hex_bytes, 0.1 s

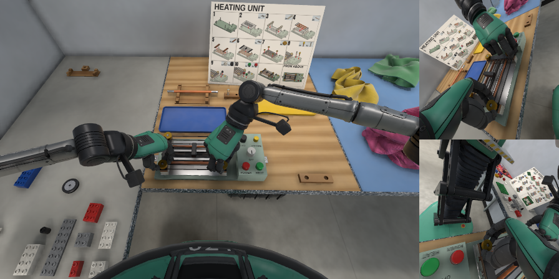R 40 495 255, 0 100 0, -69 0 -73, 18, tips 15 30 124, 24 63 125, 5 62 125, -10 42 56, -22 42 51. L -138 495 258, 0 100 -1, -69 -1 -72, 17, tips 14 -30 124, 23 -63 125, 7 -62 124, -10 -42 56, -22 -42 51. Base. Head 0 52. Camera 1362, 0 82 57, 100 0 0

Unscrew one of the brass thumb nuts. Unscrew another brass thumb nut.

8008008007FC7FB576F798068127F68008008008008008008008008008008008007FC7F97FE80880356FFAC800800800800800800800800800800800800800800800800800800800800
